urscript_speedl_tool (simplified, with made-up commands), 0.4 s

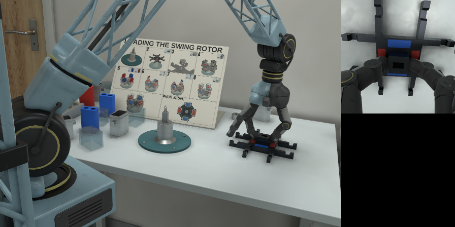R 309 470 1071, 0 100 0, -91 0 41, 29, tips 0 -27 176, 30 101 174, 0 25 178, -30 101 174. Base. Camera 514, 1 36 93, 100 -3 0

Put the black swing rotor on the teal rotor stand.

speedl(in_tool([-0.002, -0.001, -0.038, 0.00, 0.00, 0.00]), a=5)
rq_move(231)
set_thumb([0.000, 0.000, 0.000])
set_index([0.000, -0.007, 0.004])
set_middle([0.000, 0.000, 0.000])
set_ring([0.000, -0.007, 0.004])
set_base([0.000, 0.000, 0.000])
